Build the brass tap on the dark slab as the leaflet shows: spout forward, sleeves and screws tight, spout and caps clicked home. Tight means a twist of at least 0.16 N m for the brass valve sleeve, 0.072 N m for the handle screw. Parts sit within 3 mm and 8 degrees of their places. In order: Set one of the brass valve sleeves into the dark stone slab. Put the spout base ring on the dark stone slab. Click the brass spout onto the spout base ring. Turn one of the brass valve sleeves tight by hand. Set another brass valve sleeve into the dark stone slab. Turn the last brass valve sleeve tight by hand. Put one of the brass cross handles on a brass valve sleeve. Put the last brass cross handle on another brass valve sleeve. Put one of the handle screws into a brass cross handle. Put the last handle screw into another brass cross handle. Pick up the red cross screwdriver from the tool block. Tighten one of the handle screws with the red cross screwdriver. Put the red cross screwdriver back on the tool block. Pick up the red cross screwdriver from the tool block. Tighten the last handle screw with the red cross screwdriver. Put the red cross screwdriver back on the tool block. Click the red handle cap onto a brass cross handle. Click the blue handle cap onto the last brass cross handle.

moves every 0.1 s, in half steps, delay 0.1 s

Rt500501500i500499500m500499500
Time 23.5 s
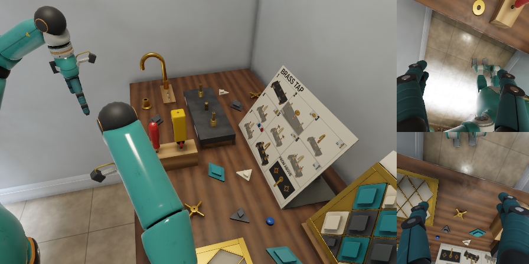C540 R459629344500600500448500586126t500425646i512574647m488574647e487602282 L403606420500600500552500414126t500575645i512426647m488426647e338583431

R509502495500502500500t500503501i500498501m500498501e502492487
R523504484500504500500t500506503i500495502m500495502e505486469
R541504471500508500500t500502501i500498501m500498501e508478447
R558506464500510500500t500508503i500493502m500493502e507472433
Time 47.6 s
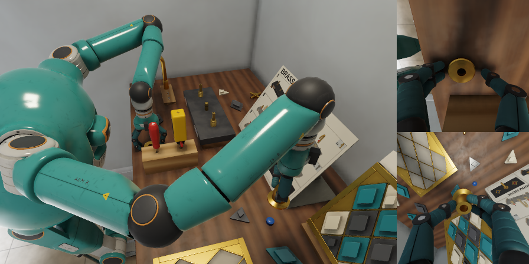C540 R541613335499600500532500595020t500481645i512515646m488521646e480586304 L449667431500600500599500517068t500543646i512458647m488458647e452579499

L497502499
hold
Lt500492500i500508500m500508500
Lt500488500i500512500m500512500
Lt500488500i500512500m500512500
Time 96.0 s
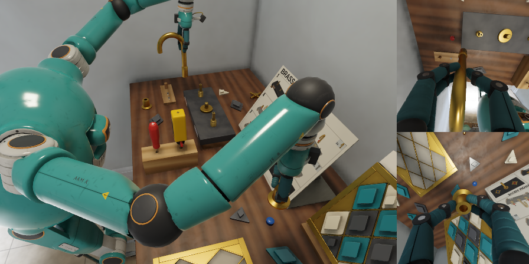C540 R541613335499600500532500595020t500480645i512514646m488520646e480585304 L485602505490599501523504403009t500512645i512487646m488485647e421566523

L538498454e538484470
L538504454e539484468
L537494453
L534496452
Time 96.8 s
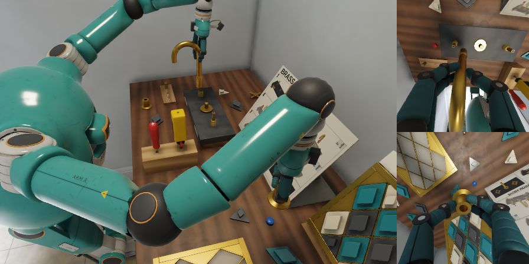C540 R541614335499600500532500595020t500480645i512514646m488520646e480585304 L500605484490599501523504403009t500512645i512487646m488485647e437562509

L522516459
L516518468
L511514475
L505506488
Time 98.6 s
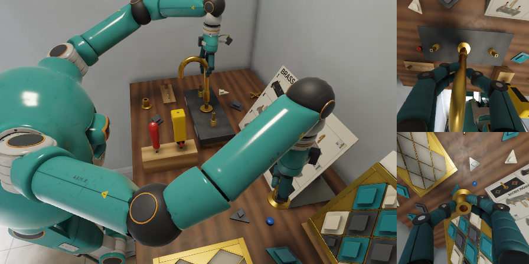C540 R541613335499600500532500595020t500480645i512514646m488520646e480585304 L505612470490600501523504403009t500512645i512487646m488485647e445565503

hold
hold
hold
L498500501
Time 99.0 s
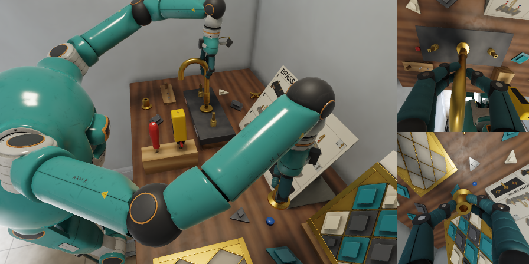C540 R541613335499600500532500595020t500480645i512514646m488520646e480585304 L505612470490600501523504403009t500512645i512487646m488485647e445565502

L497500502
L497502502
hold
L499500503
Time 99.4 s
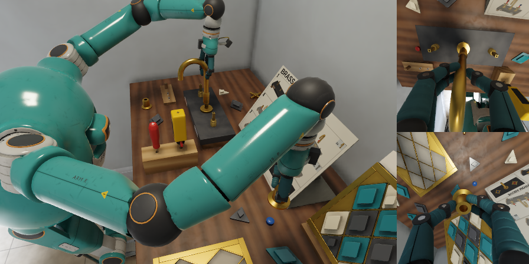C540 R541613335499600500532500595020t500480645i512514646m488520646e480585304 L505613470490600501523503403009t500512645i512487646m488485647e445565503

hold
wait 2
L499500498
L499502498
L497502499
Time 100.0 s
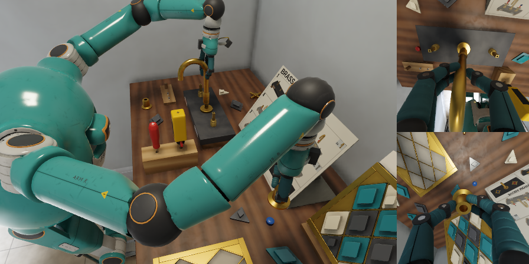C540 R541613335499600500532500595020t500480645i512514646m488520646e480585304 L505613470490600501523503403009t500512645i512487646m488485647e444566503

L498504501
L500506500
L500508500
L500510500
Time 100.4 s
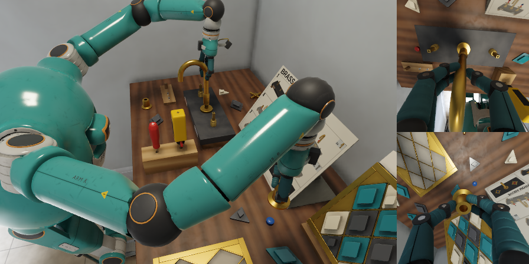C540 R541613335499600500532500595020t500480645i512514646m488520646e480585304 L505615470490600501523503403009t500512645i512487646m488485647e444566504

L501508502
L500504500
L500502500
hold
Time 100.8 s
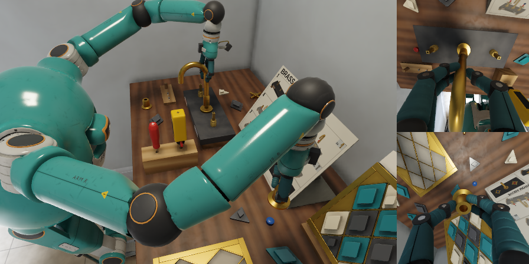C540 R541613335499600500532500595020t500480645i512514646m488520646e480585304 L505617470490600501523504403009t500512645i512487646m488485647e445567504

hold
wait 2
L499500498
hold
L498502501
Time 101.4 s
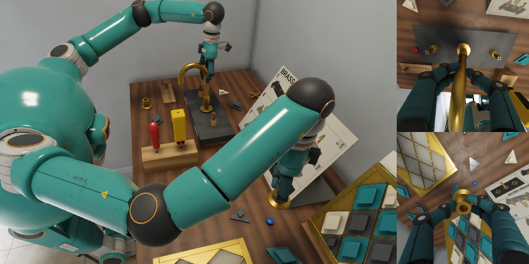C540 R541613335499600500532500595020t500480645i512514646m488520646e480585304 L505617470490600501523503403009t500512645i512487646m488485647e445567504

L498502501
L500504500
L501506497
L501506497
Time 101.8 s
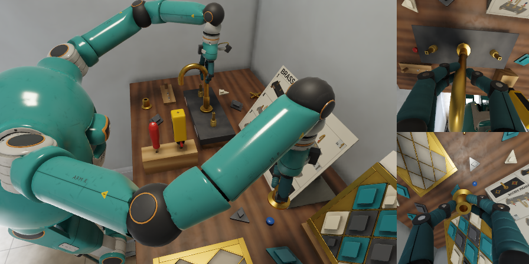C540 R541613335499600500532500595020t500480645i512514646m488520646e480585304 L505619470490600501523503403009t500512645i512487646m488485647e445568504

L499506498
L500506500
L500504500
L500504500
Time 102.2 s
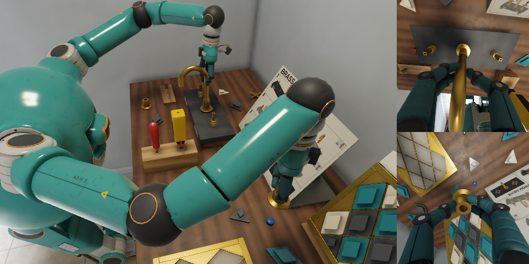C540 R541613335499600500532500595020t500480645i512514646m488520646e480585304 L505620470490600501523504403009t500512645i512487646m488485647e445568504

L500506500
L500508500t500474486m500522489
hold
L498508501
hold
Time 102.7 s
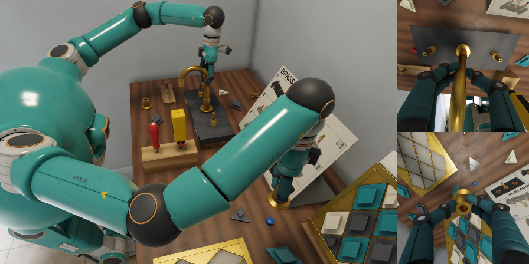C540 R541613335499600500532500595020t500480645i512514646m488520646e480585304 L505620470491600501523504403009t500512645i512487646m488485647e445568504

hold
L498506501
L500504500
L498500501
L498496501
L498494501
L498492501
L498490501
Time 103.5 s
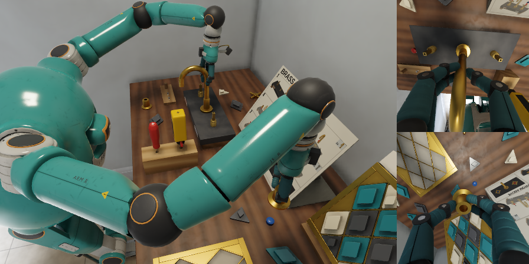C540 R541613335499600500532500595020t500480645i512514646m488520646e480585304 L505620470490599501523504403009t500513645i512487646m488485647e445569504

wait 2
L497488499
hold
L498486501
hold
L498486501
hold
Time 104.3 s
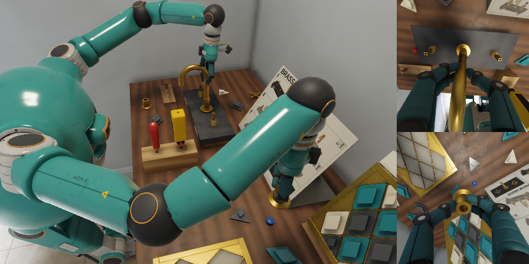C540 R541613335500600500532500595020t500480645i512514646m488520646e480585304 L505618470491600501523503403009t500512645i512487646m488485647e445568504

hold
hold
L499496498
L499494498
